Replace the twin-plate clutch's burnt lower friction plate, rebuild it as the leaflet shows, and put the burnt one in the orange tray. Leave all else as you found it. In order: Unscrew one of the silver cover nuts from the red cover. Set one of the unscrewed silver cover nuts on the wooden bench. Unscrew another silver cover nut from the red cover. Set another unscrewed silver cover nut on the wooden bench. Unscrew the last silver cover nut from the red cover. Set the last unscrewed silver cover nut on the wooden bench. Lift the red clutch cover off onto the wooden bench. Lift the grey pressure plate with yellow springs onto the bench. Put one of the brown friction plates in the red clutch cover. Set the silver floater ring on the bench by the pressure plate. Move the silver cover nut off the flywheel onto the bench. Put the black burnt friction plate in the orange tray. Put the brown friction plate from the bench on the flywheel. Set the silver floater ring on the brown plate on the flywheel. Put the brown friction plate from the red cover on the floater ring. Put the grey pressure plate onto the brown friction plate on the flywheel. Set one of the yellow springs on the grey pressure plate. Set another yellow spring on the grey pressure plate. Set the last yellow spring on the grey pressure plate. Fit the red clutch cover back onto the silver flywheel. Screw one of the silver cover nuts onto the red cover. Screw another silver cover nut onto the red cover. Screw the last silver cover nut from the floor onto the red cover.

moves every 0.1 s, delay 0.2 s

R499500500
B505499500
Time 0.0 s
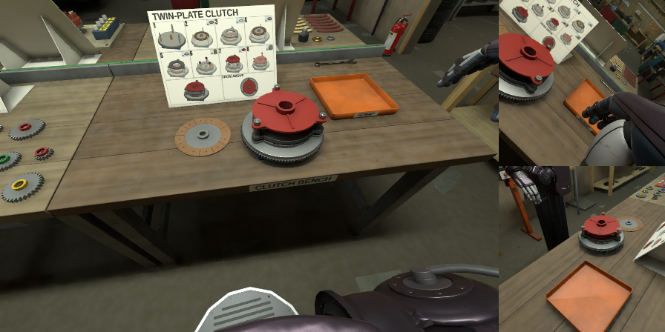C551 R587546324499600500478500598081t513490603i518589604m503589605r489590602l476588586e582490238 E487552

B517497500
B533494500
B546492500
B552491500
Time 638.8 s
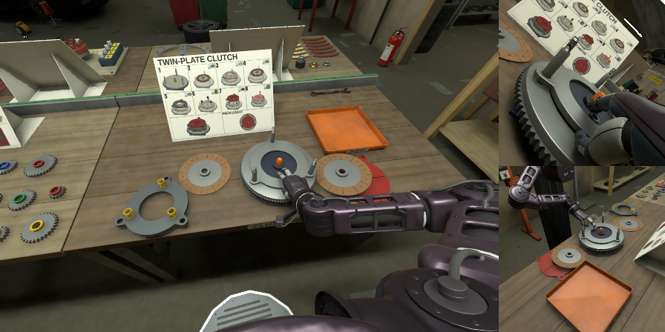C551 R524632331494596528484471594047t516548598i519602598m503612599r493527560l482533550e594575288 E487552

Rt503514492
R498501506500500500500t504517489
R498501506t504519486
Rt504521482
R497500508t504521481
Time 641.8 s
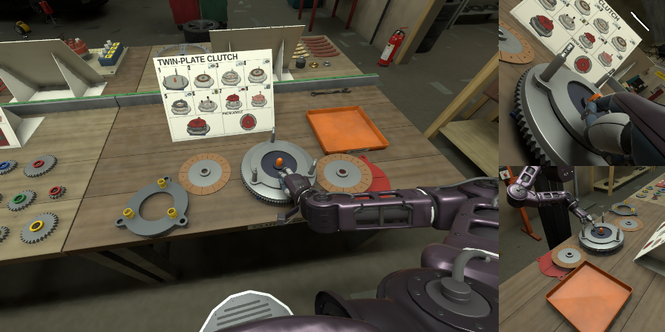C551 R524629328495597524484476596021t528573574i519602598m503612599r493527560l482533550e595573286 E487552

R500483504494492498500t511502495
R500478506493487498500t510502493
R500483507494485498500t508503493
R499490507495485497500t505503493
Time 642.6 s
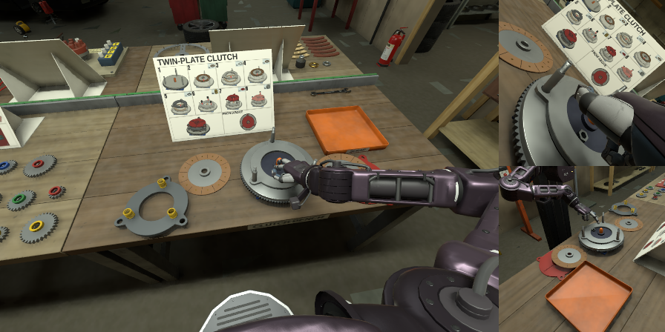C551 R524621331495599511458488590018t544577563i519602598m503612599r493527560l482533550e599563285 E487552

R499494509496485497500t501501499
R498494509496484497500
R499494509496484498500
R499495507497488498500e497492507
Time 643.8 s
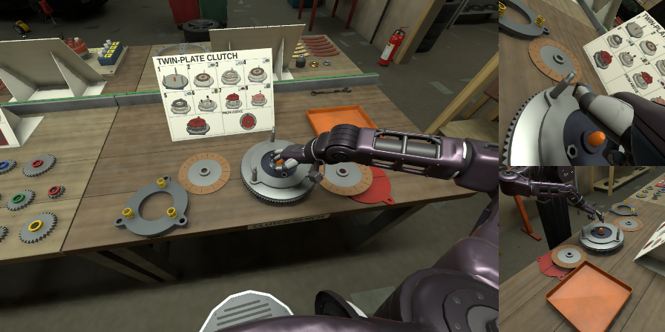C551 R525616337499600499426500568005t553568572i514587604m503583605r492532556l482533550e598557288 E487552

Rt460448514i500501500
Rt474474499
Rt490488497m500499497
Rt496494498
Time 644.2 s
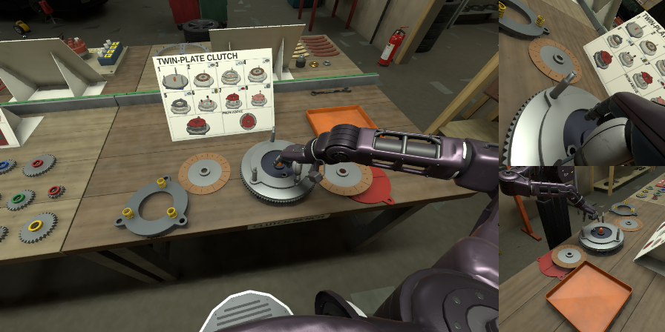C551 R525616337499600499426500568052t520498606i513588604m505537564r492534555l482533550e598557288 E487552

Rm500500499
R499500500500498500500t499508501i500495502
R499500501500492500500t499516501i499489501
R498501503500486500500i500489501
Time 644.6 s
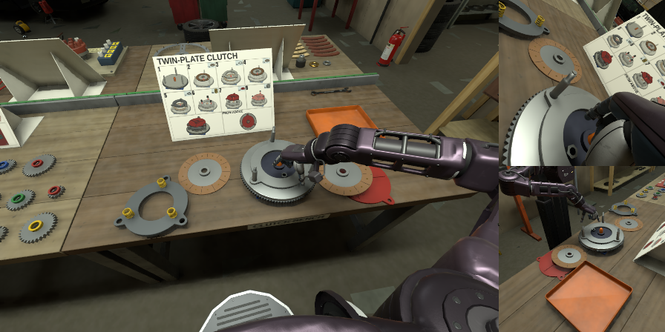C551 R525616337499600499426500568060t513490603i513589604m505537562r492534555l482533550e598557288 E487552

R498501504500483500500t500511500i500489500
R498501505500482500500t500512500i500489500
R499501505500482500500t500513500i500488500
R499501504501482500500t500511500i500489500
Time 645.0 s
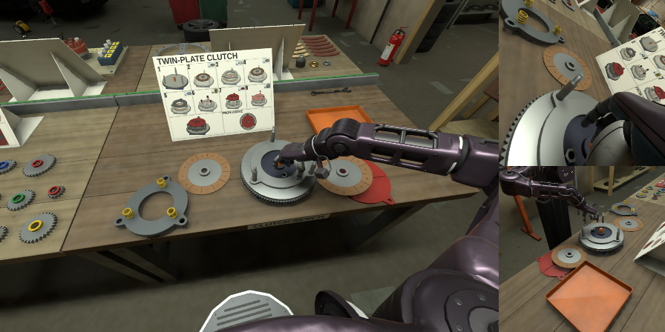C551 R524617339499600498413500549033t513509605i513572606m505537562r492534555l482533550e597556290 E487552

R500501504501482500500t500499500i500499500
R499501504500482500500t500504499i500494499m500500499r500500499l500500499
R499501504500482500500t500500499i500497500m500500501r500501500l501500500
R499502503500482500500t500506499i500492499m500500499r500500499l501500499
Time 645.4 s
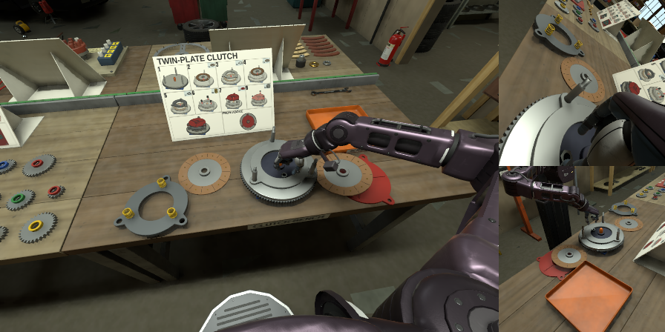C551 R524617341499600499403500526021t513517605i513564605m505537562r492534555l482533550e594558293 E487552

R499504503500482500500t500501500i500497500m500500501r500500501l501500500
R498506503500481500500t500503500i500497500m500500499r500499500
R498510502501481500500t500498500i500501500m500500501r500500501l500500501
R499512501501483500500t500503500i500496500m500500499r500500499l499500500
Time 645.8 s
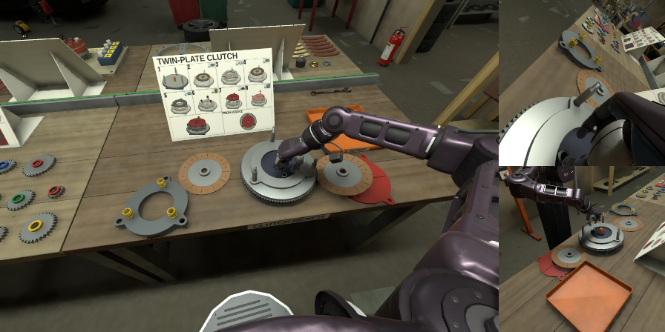C551 R524619342499600498400499500014t513521604i513558605m505537562r492534555l483533550e590560298 E487552

R500509500500489499500t500499500i500501500m500500501r500501500
R500503499
Rr500500501l501500500
hold
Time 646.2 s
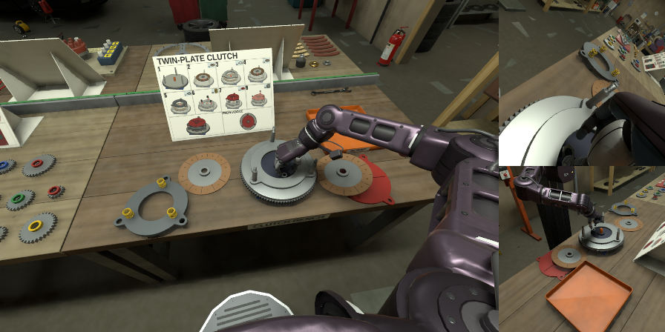C551 R524623343500600498401500483014t513521604i513558605m505536562r492534555l481533550e587562300 E487552

hold
R499504500
R499508501
R500509500
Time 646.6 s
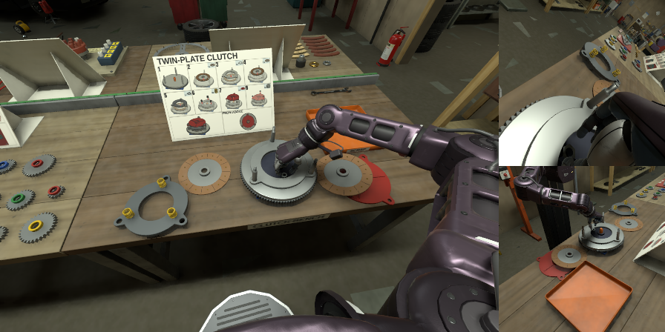C551 R524623343500600499401500483015t513520604i513559605m505537563r492534556l482533550e587563300 E487552

R500508499e499500500
R500506499
hold
hold
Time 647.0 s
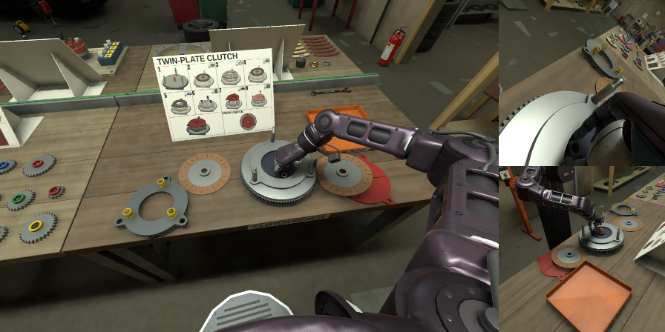C551 R524627343500600499401500483015t512520604i513559605m505537563r492534556l482533550e586564301 E487552

R500501499t501500501
hold
Rt501499501
hold
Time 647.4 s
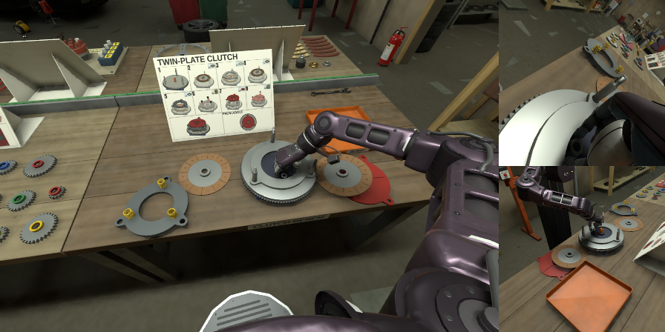C551 R525628343500600499401500483014t512521604i513559605m505537563r492534556l482533550e586564301 E487552

Rt501505500i500496500
hold
Rt501506500i500496500
Ri500496500
Ri500496500
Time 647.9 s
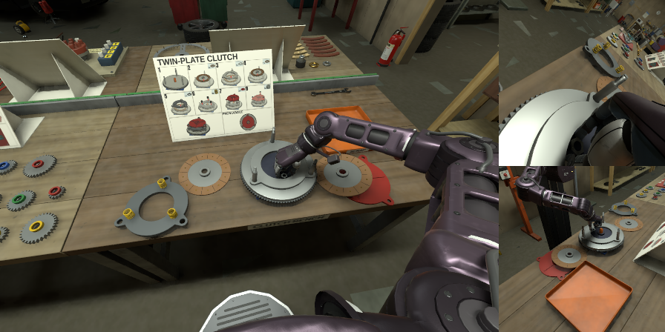C551 R525628343500600499401500483009t512525605i513556605m505537563r492534556l482533550e586564301 E487552

Rt501503499i500498499
R499499499t501506498i501496499m500500498r500500498l500500499
Rt501505498i501497499m500500497l500500498
Rt500505499i500496499r500500497
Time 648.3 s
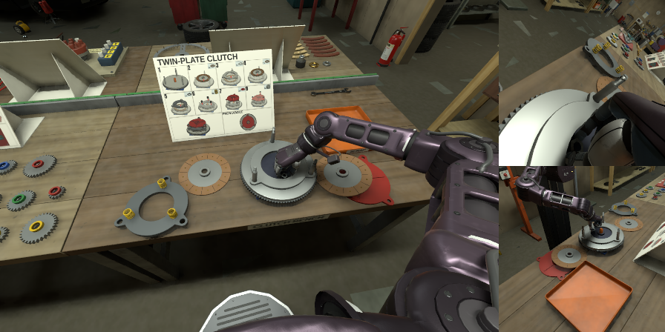C551 R525628343500600499401500483006t512527605i513554605m505537563r492534556l482533550e586564301 E487552

Rm500500497l500500498
Rr500500498
Rt501504499m500500498r500501498l500501499
hold
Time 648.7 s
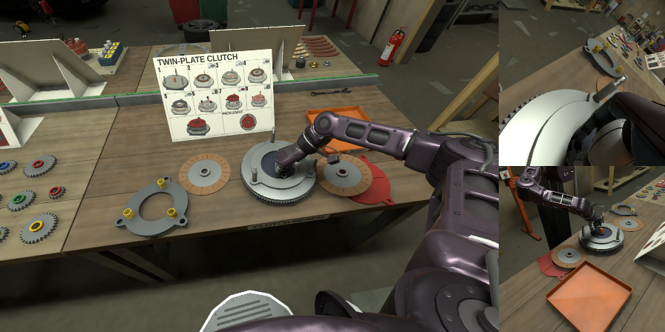C551 R525628343500600499401500483005t512528604i513554605m505537559r492534553l482533547e586564301 E487552

hold
hold
hold
R499496499
R499493499
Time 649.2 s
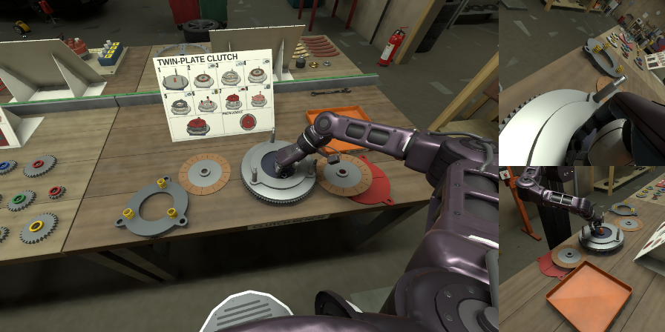C551 R525628343500600499401500483005t513528604i513554605m505537558r492535551l482534547e586564301 E487552

R498491500
R498492500
R498494500
R499497499
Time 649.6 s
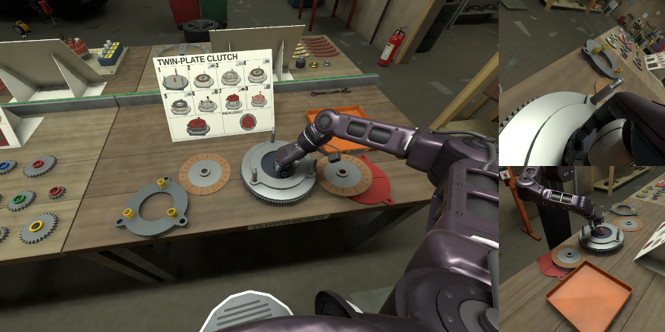C551 R524626343500600499401500483005t513527604i513554605m505537558r492535551l482534547e586563301 E487552

hold
hold
hold
R493497498500493500500
R487495498500486500500
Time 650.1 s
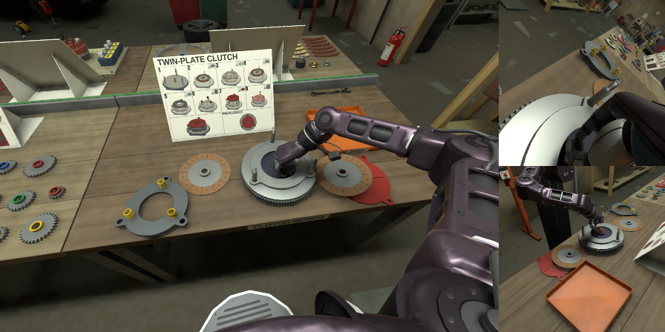C551 R524624343500600499401500483005t513527604i513554605m505537558r492535551l482534547e586563301 E487552

R480494501501482500500
R477496505500482500500
R477499511500481500500
R479500515500481500500t499504499i501495499l500500499e463499524
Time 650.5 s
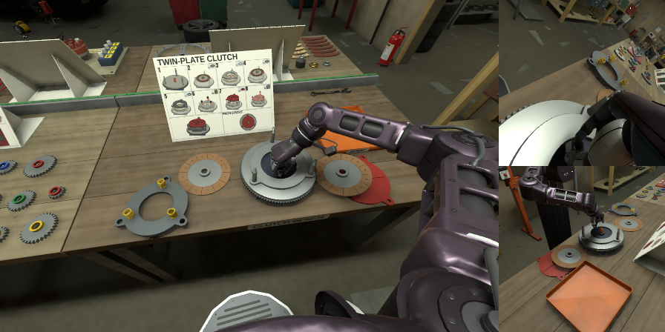C551 R519623344500600499406500465005t513527604i513554605m505537558r492535551l482534547e579564307 E487552

R484501518500481500500e461494523
R488501520501483500500e461493520
R493504517500484500500t501506498i501494498m500500499r500500499e461491517
R496507513500485499500t501507498i501493498m500500498r500500498l500500499e461484516
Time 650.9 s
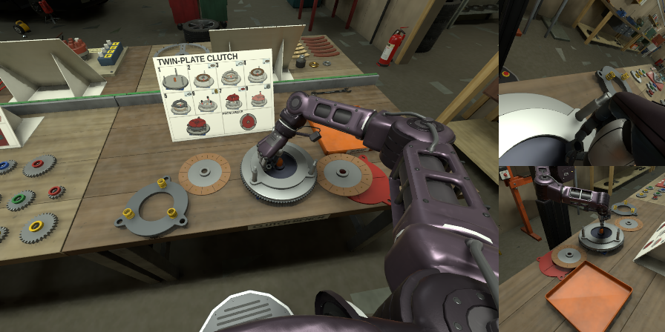C551 R511623350500600498419499441005t512527604i513553605m505537558r492535551l482534546e563563316 E487552

R499508509500487499500t501506498i500494498e463481513
R501505508501490500500t501504499i500496499e469483509
R501503505502493500500r500500501e478489506
R500504502m500500501l501500501e487496503
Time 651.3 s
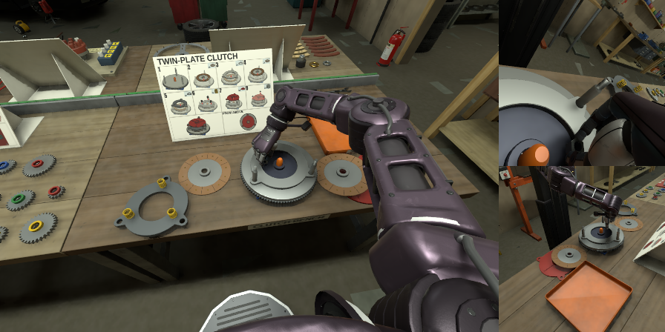C551 R510625355501600498431499427005t512528604i513553605m506537556r492535550l482534545e552558321 E487552

R500504499e493500502
R500503498e497502501
R499501498500499500500e500502500
Re501502500
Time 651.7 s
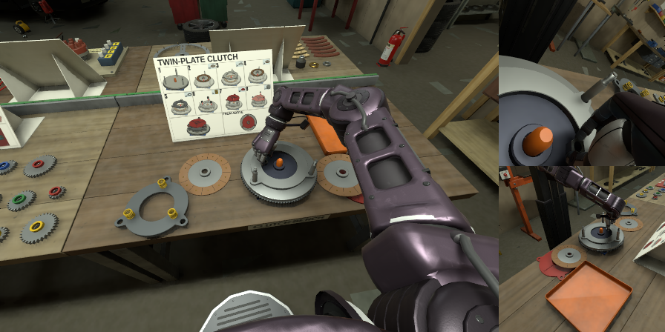C551 R511629357500600499436500423005t512527604i513553605m506537556r492535550l482534546e545557322 E487552

hold
hold
hold
hold
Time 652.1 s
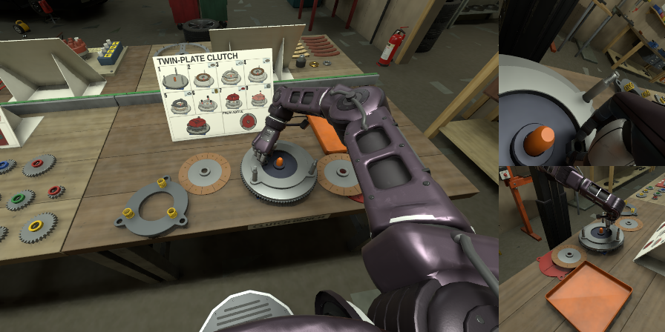C551 R511627357500600499437500423005t512527604i513553605m506537557r492535551l482534546e545555322 E487552

hold
Rt500502500i500498500
Rt500501500i500499500
Rt500498500i500502500
Rt500498500i500502500
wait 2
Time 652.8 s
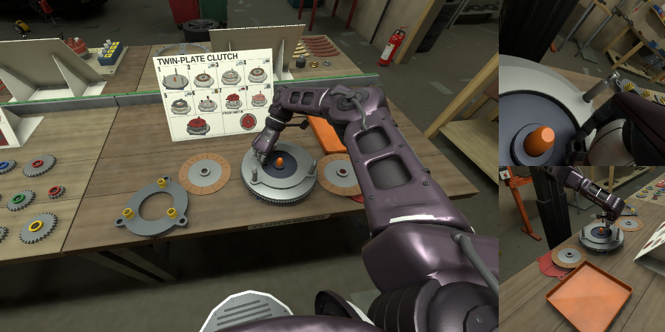C551 R511627357500600499437500423007t512526605i513554605m506537557r492535551l482534546e545556322 E487552

Ri500502500
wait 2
Ri499502500
R500498499
R500495499i499502500
R499491500
R499488499t500498500i500499500m500500502r500500502l500500501e500489501
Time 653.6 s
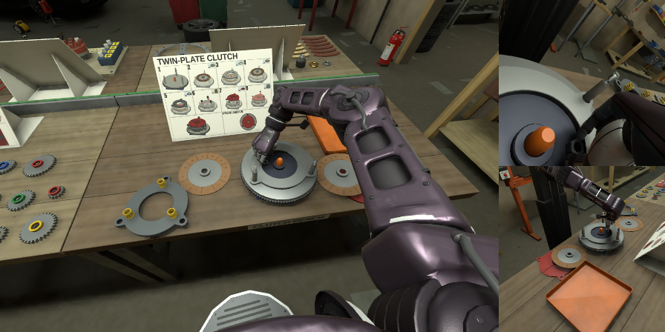C551 R511627357500600499437500423009t512525605i513556605m506537557r492535551l482534546e545555322 E487552

R500489499t501498500m500500504e500489501
Rt501498500m500500504l500500501
Rm500499503r500500502l500500501
R499499499m500500502l500500501
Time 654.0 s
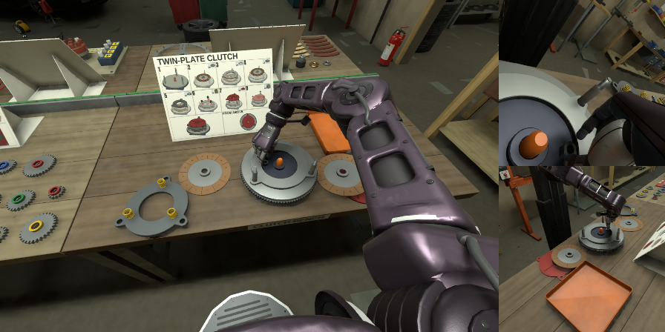C551 R511623357500600499437500423010t512524605i512557605m506537559r492535552l482534547e546552322 E487552

Rl500500501
Rr500500501l500500501
Rr500499502l500499502
R498499499500504500500l500499502
R495496500500511500500
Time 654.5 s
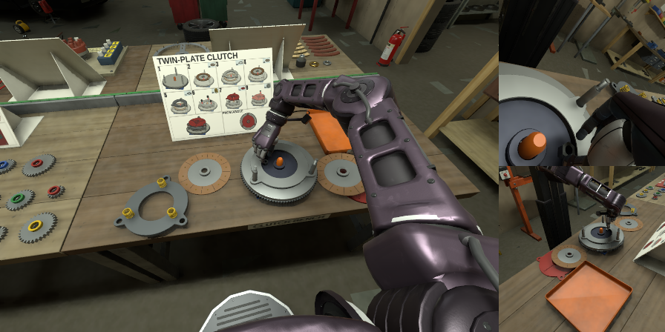C551 R511622357500600499437500423011t512523605i512556605m506536562r492535554l482534548e546551322 E487552

R493494502500516500500
R492494502500518500500
R492495502500518500500
R493497501500518501500
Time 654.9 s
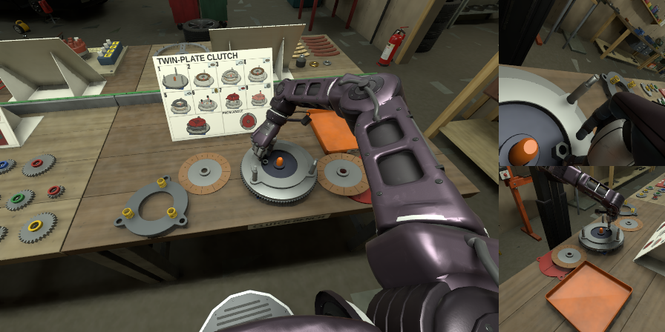C551 R509621358500600499425500434011t512523605i512556605m506536562r492534556l482533550e548550322 E487552

R494498501500518502500
R495498501500518502500
R496498500500518502500
R496499500500518502500
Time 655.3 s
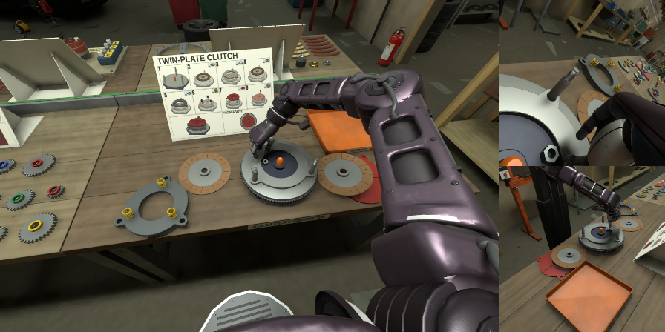C551 R506620359499600499411498455011t513523605i512556605m506536562r492534556l482533550e554548321 E487552

R496500500500518502500
R495500501500517502500
R495499501500517502500
R495499501500518502500
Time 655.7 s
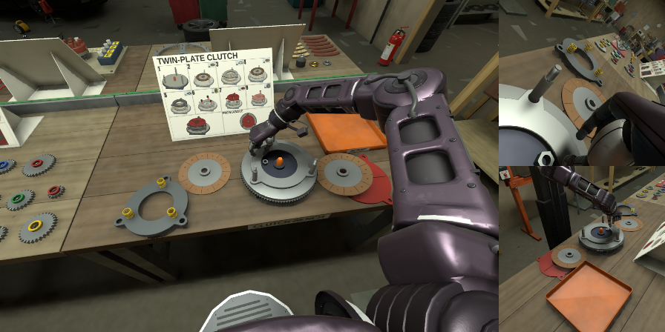C551 R505620360496600499402496480011t513523605i512556605m506536562r492534556l482533550e559546319 E487552

R495500500500518502500
R496500500499518502500e521516492
R495499501500517502500
R497500502500518502500
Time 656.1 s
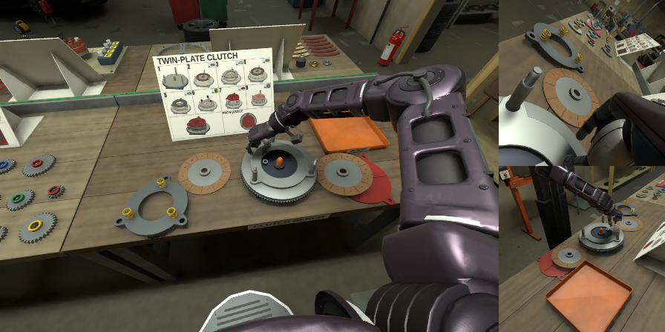C551 R502620360493600500401493508011t513523605i512556605m506536562r492534556l482533550e566546316 E487552

R495499500500514501500e508503497
Re506506497
R499500499500502500500
hold
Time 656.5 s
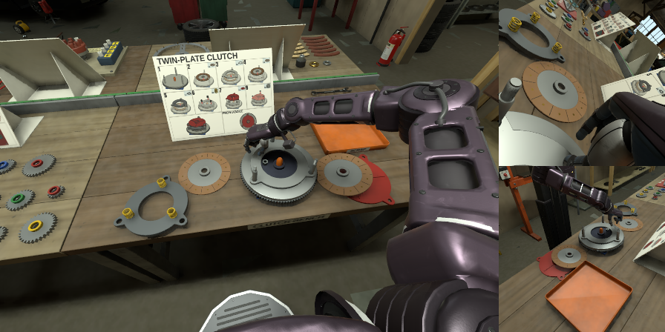C551 R501620361491600501404491526011t513523605i512556605m506536562r492534556l482533550e569548315 E487552

hold
Ri500501500
Rt513505500i500507501m499500505r500500501
Rt533520493i499532497m498509527r500499513l500499505
Rt541536480i505550487m496544543r497521540l497505523
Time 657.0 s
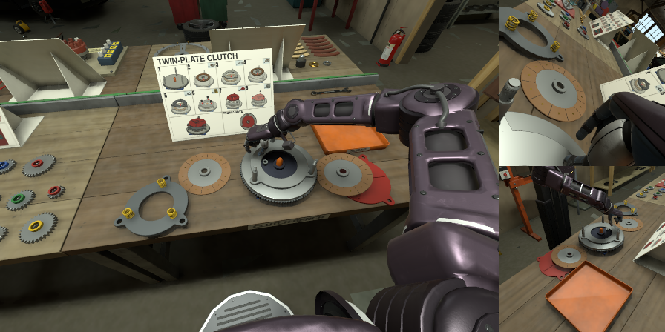C551 R501621361491600501404491526011t513523605i512556605m506536562r492534556l482533550e569549315 E487552

Rt529547468i507548480m497581524r494565539l489535537
Rt502548463i508529484m500581495r494582514l480562520
Rt494531474i506512491r497563489l485561499
Rt491514489i504507494m502514491l497536487
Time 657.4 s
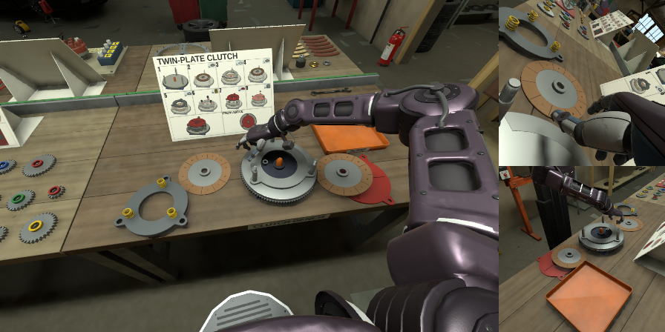C551 R501621361491600501404491526023t557555587i516604595m502578607r489555597l479539576e569549315 E487552

Rt495504498i502497501m501498501r500511491l501512491
Rt499499501i499478509m500482511r500497502l502501498
Rt504496502i498459507m500463510r502474511l504487506
Rt503496504i498461500m500455501r503455508l506470507
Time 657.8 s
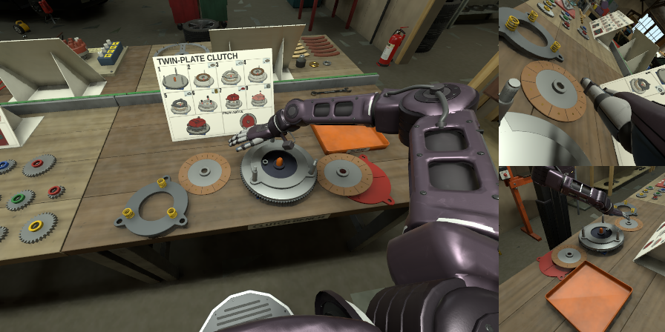C551 R501621361491600501404491526022t550586562i522617585m504624590r486618586l465599576e569549315 E487552

Rt502497503i499474493m500465494r503457498l506466500
Rt501498502i499489495r501476494l504476496
Rl502488496
Rr500497498l501494498
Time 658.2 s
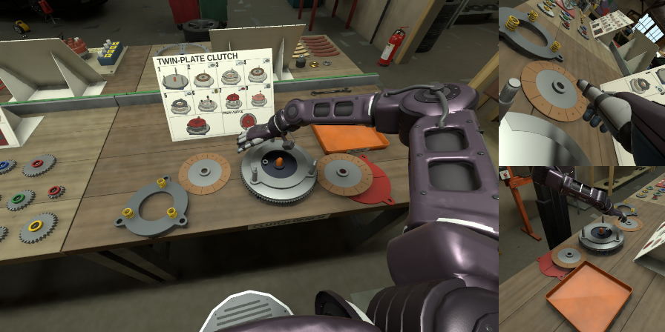C551 R501621361491600501404491526000t553582566i520571590m504576596r489576594l472571582e569549315 E487552

R500500498501500501500r500498498
R500507494503501503500
R501515490505501506500
R502519491505500508500
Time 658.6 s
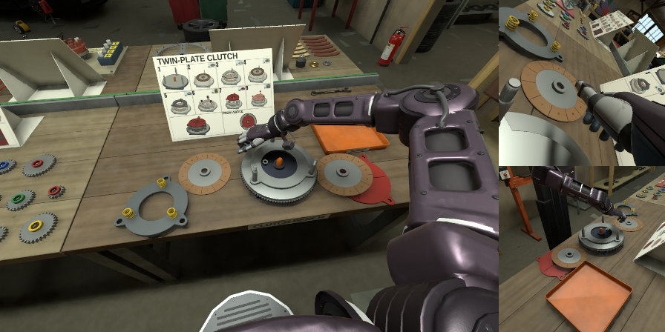C551 R501621361491600501404491526000t554581567i519567588m504571594r489566589l474558577e570549314 E487552

R502520496504500509500
R502518499503500508500
R502516499502500506500
R501511498
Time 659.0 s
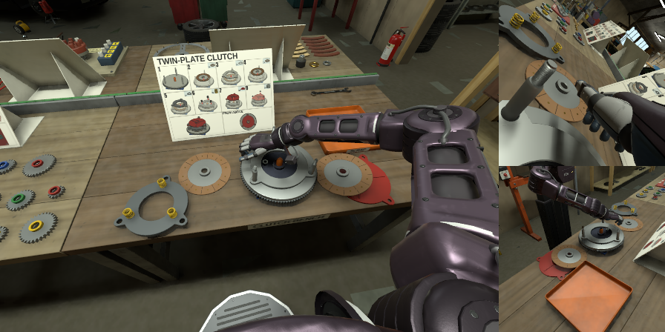C551 R501628359481598507406479526000t554581567i519567588m504571594r489566589l474558577e574558311 E487552

R500506498
R499502499
hold
R499500499
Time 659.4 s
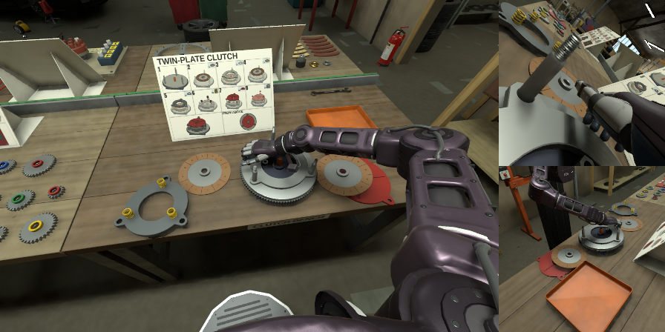C551 R502633359476597509407474526000t554581567i519567588m504571594r489566589l474558577e576566309 E487552

hold
hold
R499500499
R499502499
hold
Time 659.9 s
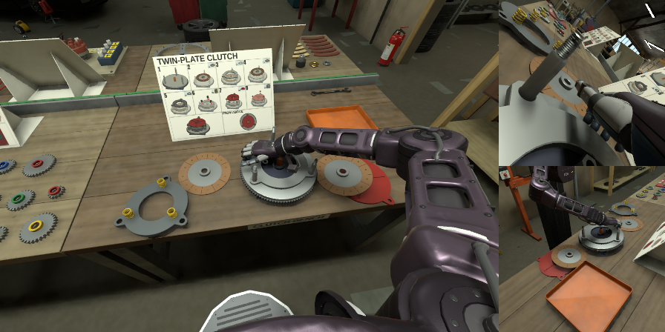C551 R502633359476597509407474526000t554581567i519567588m504571594r489566589l474558577e576566309 E487552

R500501498
R502501498
R505500498
R507500498
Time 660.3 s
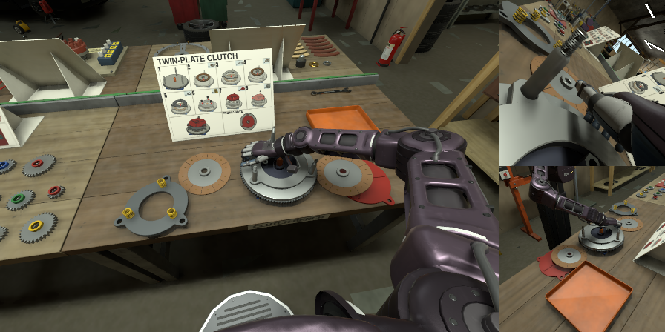C551 R502634359475596509407474526000t554581567i519567588m504571594r489566589l474558577e576567308 E487552

R507499497m501499499
hold
Rr500497499
Rr500496499
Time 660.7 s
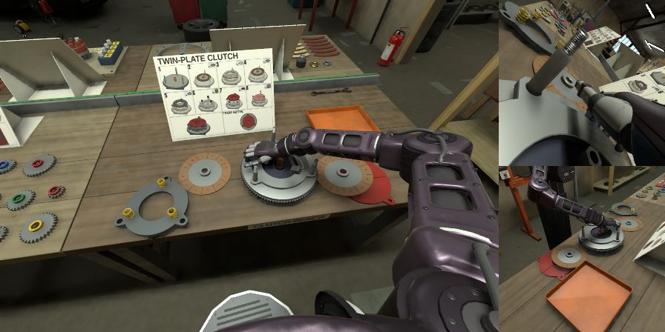C551 R505634358476597509407474525000t554581567i519569589m505571593r488569589l474558577e578567307 E487552

Ri500497499r501495499
hold
R503500498m499499500r501494499
R505500498i500496499
R507500497r500493498
R509500496
R511500496i500495499r500492498
R512500496i500494498r500491497
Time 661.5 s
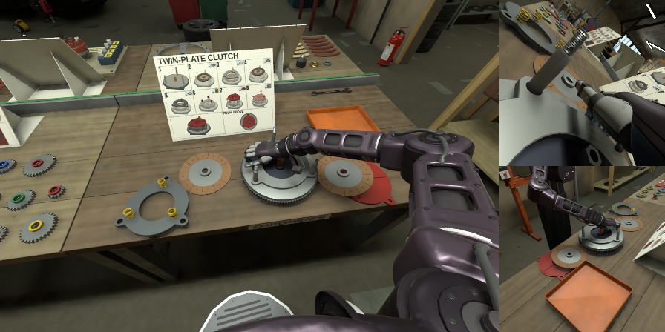C551 R505634358476597509407474525000t554581567i520570588m504571593r489569590l474558577e579567307 E487552

R512500496i500493498m501497500r501489497
Ri500491498
Rm501495499r501487496
Ri499489497r501486495
